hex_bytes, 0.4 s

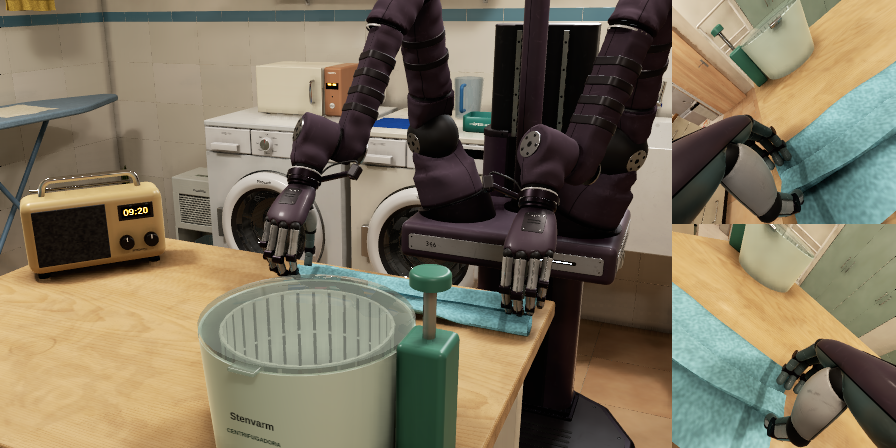R -73 477 1224, 1 100 3, -42 3 -91, 42, tips 15 14 139, 21 70 140, 4 71 140, -12 71 136, -27 74 121. L 285 476 1059, 1 100 3, 42 -3 91, 41, tips 15 -14 139, 21 -70 140, 4 -71 140, -12 -71 136, -27 -73 121. Camera 508, -1 31 95, 100 2 0

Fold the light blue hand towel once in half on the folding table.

80569D8098A27FC7FD9DB8008008008008008008008008008008008008008008008059628217578017FC9E9800800800800800800800800800800800800800800800
